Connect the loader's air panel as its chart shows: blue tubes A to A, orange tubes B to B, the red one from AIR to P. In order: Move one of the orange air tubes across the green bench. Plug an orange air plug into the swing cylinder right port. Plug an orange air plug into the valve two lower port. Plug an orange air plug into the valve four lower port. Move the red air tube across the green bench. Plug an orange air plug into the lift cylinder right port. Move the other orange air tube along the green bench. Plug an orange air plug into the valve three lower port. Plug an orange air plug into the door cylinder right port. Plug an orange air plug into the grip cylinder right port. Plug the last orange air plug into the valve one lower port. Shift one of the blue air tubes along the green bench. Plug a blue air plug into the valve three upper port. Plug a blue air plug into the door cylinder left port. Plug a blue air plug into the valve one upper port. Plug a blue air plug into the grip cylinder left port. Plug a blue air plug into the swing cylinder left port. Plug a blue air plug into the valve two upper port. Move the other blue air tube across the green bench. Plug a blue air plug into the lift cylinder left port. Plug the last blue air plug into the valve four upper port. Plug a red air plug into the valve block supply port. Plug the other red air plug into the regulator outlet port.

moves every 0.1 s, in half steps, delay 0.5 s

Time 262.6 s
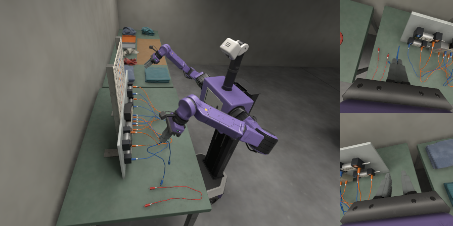C539 R460662600427568491488501599029e565679616 L505650381455589492482500598002e606627368

hold
hold
hold
hold
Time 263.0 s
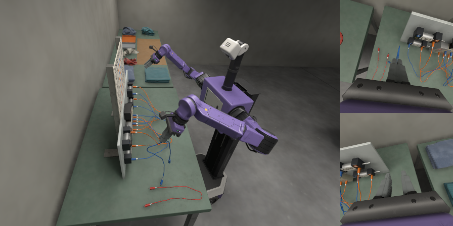C539 R460662600427568491488501599029e565679616 L505650381455589492482500598002e606627368

hold
hold
hold
hold
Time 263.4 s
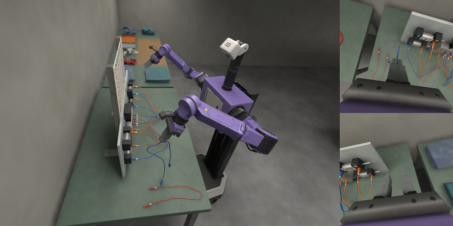C539 R460662600427568491488501599029e565679616 L505650381455589492482500598002e606627368

hold
hold
hold
hold
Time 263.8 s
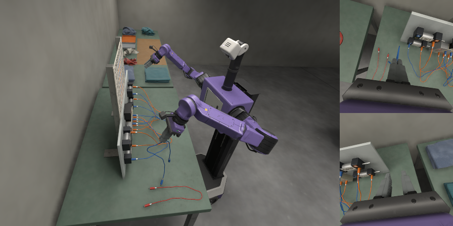C539 R460662600427568491488501599029e565679616 L505650381455589492482500598002e606627368

hold
R509504493500494500500 L516500502501500498500
R520510483500486500500 L531502504500502494500
R536522465500474500500 L549502507501502492500
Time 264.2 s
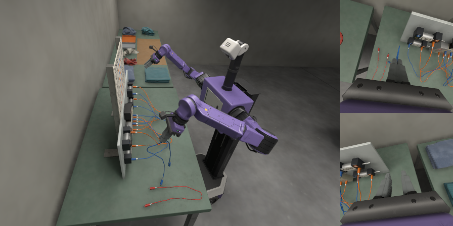C539 R460662600427568491488501599029e565679616 L505650381455589492482500598002e606627368

R551530452500462500500 L558500511502502490500
R564538440500452500500 L571500512502502490500
R572544431500446500500 L581504514504502486500
R578548427500442500500 L593506517502504484500
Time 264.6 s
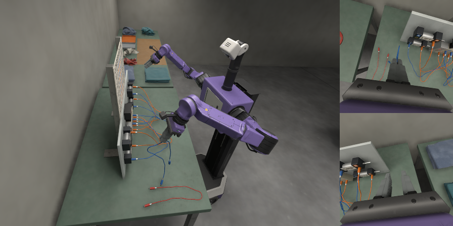C539 R461663599427568489485500599029e566680616 L506650381456589492482500598002e608627368

R582548424500442500500 L600508520502504484500
R583548426500440500500 L602510530502504484500
R583548426498440499500 L598514541503504482500
R582548428498440499500 L586516553502506484500
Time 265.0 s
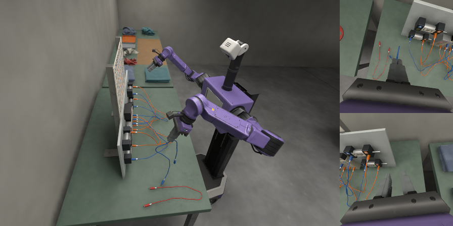C539 R470668590432568472462500593029e572687615 L517650383460592494484500599002e614628366

R581548432498440499500 L571520562502506484500e519510497
R576546437499444497500 L553526574501506487500
R570544442499448497500 L537534583502506490500
R556534454501460498500 L520542593501506492500
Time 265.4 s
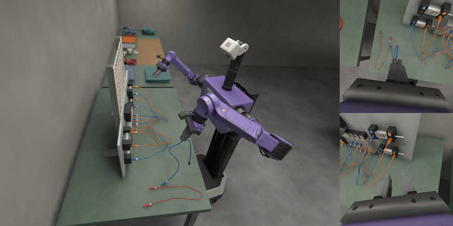C539 R483676577444567452435499576029e579694612 L533651388468595496486500599002e623632364

R542524468500470500500 L506550600502506494500
R523514481 L494558608502506496500
L485564613501506498500
R503502497 L477568616501508498500
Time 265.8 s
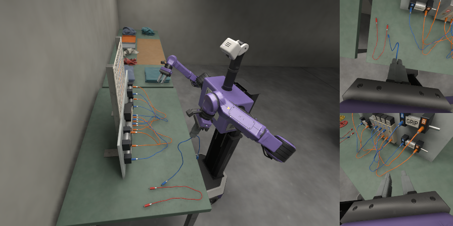C539 R495684565462567437414500551029e585697610 L543655399475597497489500599002e626632364

L474572615503508499500
L474578613502508501500e413466533
L478584610e407474537
L481592607504506502500
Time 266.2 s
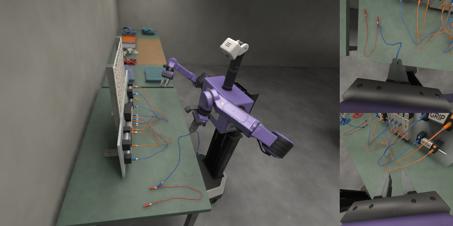C539 R501687561470567432408500540029e588697609 L543664416477597498492501600002e620627367

L483596603504508502500
L483600603504508502500
L483602603502510501500
L483606602502510501500
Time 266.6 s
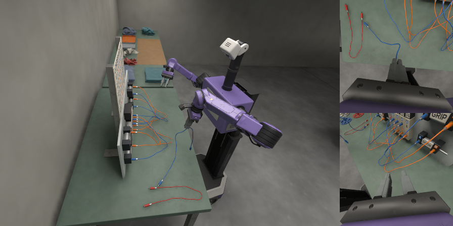C539 R501687561471567432408500540029e588697610 L539676434478597498496501600002e605620373

L484608600502510501500e387522578
L484608595502510501500e393534579
L486606590502510501500e401542580
L487600583502512501500e414544581
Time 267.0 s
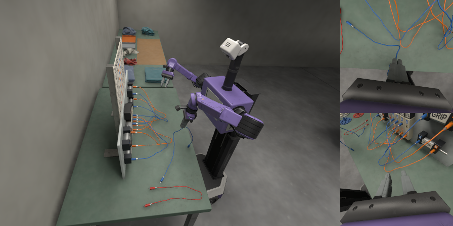C539 R501687561471568432408500540029e588697610 L536692450478597499500500600002e588617382

L487592577503510503500e426550573
L490584572503510503500
L491576563501508503500
L493564558502508501500
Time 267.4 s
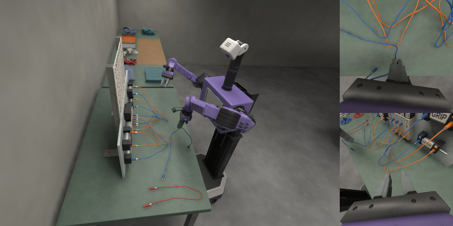C539 R501687561471568432408500540029e588697610 L534710466478598500505501600002e570621396

L494554552
L497544544502504501500
L497534538
L498522525
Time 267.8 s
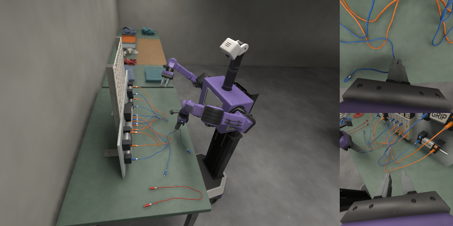C539 R501687561471568432408500540029e588697610 L532724478477597502510500599002e559629408

hold
hold
hold
hold
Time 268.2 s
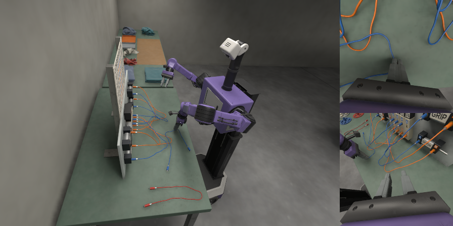C539 R501687561471567432408500540029e588697610 L531732486478597503513500599002e554634416

L500502500500500500526
hold
hold
hold
L502490501
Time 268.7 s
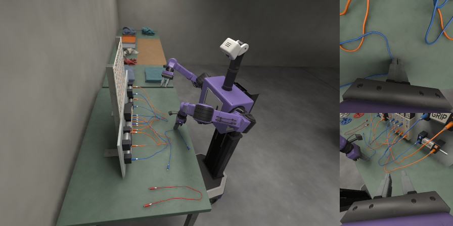C539 R501687561471567432408500540029e588697609 L531734487477597503513500599002e554635418

L504472500
L506452500e512476486
L507434499e518468477
L505434489499494502500
